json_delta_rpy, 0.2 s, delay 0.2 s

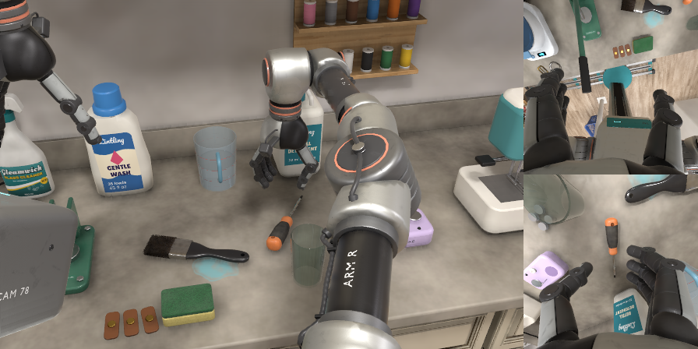R 735 -184 1067, -1 0 -100, 26 97 0, 51, tips 0 -37 145, 23 32 146, 0 32 146, -23 32 146. L 465 135 1319, 0 0 -100, 0 -100 0, 126, tips 0 76 145, 23 -74 147, 0 -74 147, -23 -74 147. Base. Camera -93 -245 1670, 81 10 -58, 12 -99 -1

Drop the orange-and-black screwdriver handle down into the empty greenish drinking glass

{"right": {"position": {"x": 2.0, "y": 1.3, "z": -29.3}, "rotation": {"roll": -0.1, "pitch": -0.1, "yaw": -0.3}, "grip": 0.43, "thumb": {"thumb_x": 0.0, "thumb_y": 0.0, "thumb_z": -1.0}}}
